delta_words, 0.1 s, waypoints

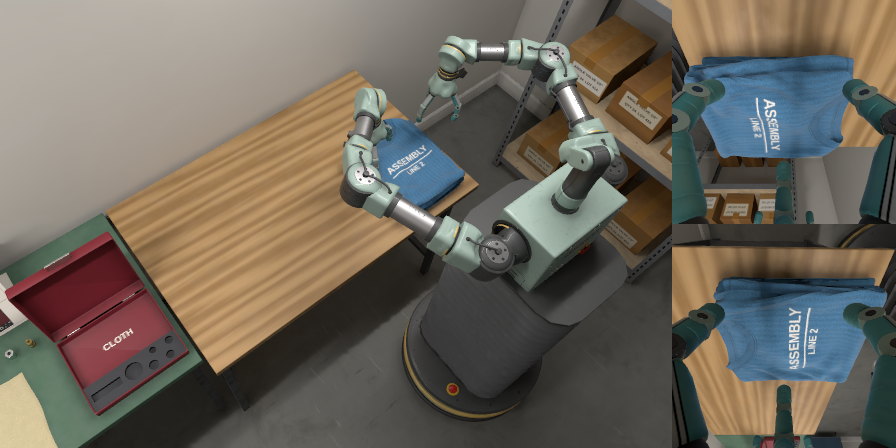R 355 1418 1254, -9 99 -8, 16 -6 -99, 120, tips 0 -68 147, 59 34 147, -59 34 147. L 143 1418 1088, 10 99 7, -93 6 37, 119, tips 0 67 147, 58 -34 147, -59 -34 146. Base. Camera 2445, 2 87 50, 100 -2 0

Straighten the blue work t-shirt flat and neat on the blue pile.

R left 3 down 52 away 19 tipnear 5 tipleft 7 close 1t500500500i500500500m500500500 L left 20 down 52 away 7 tipaway 6 tipright 7 open 1t500500500i500500500m500500501 B500500500
